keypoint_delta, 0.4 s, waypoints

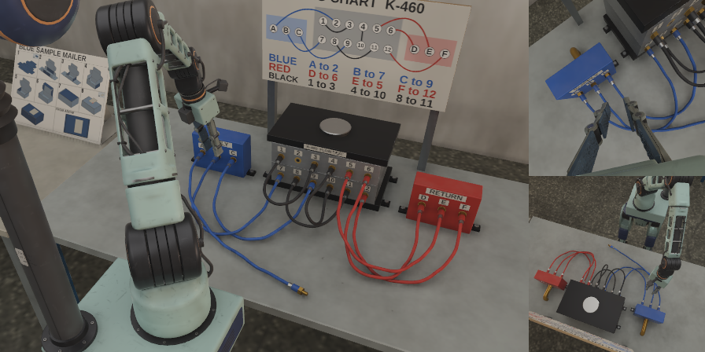R -145 765 1139, 17 97 20, 75 0 -66, 31. Base. Camera 1782, 0 61 80, 100 0 0

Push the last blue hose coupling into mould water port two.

R576500403536500489498499462 B500500500
